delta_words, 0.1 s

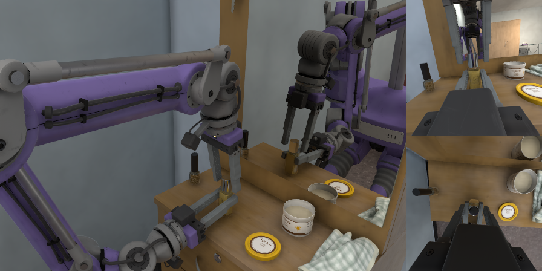R 52 459 681, 13 98 13, 67 1 -74, 44. L 52 500 682, 73 -15 67, 68 0 -74, 29. Camera 546, 0 46 89, 100 -1 0

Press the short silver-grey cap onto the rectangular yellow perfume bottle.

R right 1 up 15 open 4 L right 1 down 3 tipaway 0 close 29
